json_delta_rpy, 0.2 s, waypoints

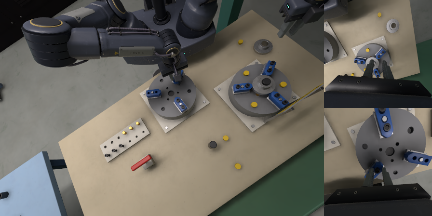R 287 13 134, -2 0 -100, 20 -98 0, 24. L 303 398 292, 0 -1 -100, 0 100 -1, 24. Base. Camera 638 22 763, -31 -14 -94, 13 97 -19

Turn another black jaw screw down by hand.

{"right": {"position": {"x": -0.2, "y": -0.2, "z": 0.5}, "rotation": {"roll": 0.4, "pitch": -0.1, "yaw": 31.0}}, "left": {"position": {"x": 0.1, "y": -0.1, "z": 0.0}}, "base": {"forward": 0.0, "left": 0.1, "turn_left": 0.0}}
